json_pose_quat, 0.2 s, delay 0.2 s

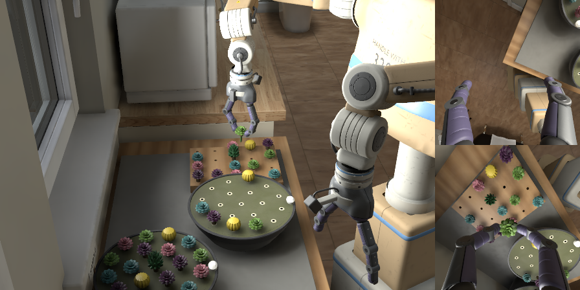R 266 -398 177, 1 0 -100, -37 93 -1, 26, tips 0 -20 145, 0 23 146. L 419 232 299, 0 0 -100, 0 -100 0, 126, tips 0 75 146, 0 -74 147. Base. Camera 956 805 982, -39 -76 -53, -88 47 -2
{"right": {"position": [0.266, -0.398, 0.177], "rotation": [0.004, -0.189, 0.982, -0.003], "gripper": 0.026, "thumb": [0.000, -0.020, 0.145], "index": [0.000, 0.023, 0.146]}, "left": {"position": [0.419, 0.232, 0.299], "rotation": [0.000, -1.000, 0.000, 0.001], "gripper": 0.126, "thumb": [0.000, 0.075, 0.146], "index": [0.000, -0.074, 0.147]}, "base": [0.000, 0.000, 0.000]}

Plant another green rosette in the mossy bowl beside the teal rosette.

{"right": {"position": [0.338, -0.347, 0.177], "rotation": [0.002, -0.200, 0.980, 0.000], "gripper": 0.011, "thumb": [0.000, 0.005, 0.134], "index": [0.000, -0.014, 0.128]}}
